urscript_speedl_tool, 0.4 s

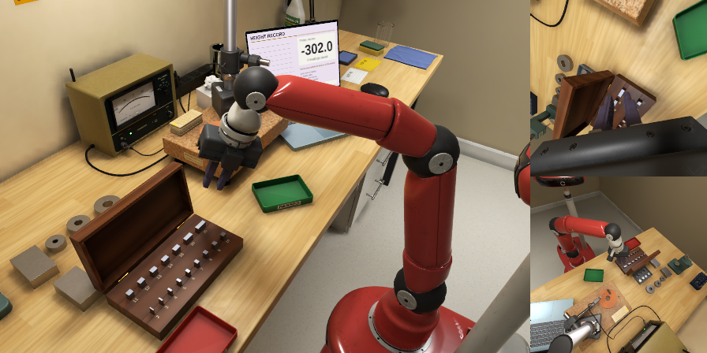R -74 514 598, -34 94 2, 93 33 18, 18. Camera 1411, 4 64 77, 100 -6 0

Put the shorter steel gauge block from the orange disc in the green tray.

speedl(in_tool([0.157, 0.094, -0.053, 0.12, 0.58, -0.86]), a=5)
rq_move(213)
